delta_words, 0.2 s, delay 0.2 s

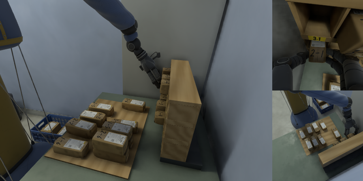R 158 345 763, 64 76 -11, -16 -1 -99, 45, tips 0 -35 176, 15 33 178, -15 33 178. Base. Camera 503, 1 47 88, 100 -2 0

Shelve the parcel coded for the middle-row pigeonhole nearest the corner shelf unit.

R right 0 tipaway 0 open 5t500497500i500503500m500503500
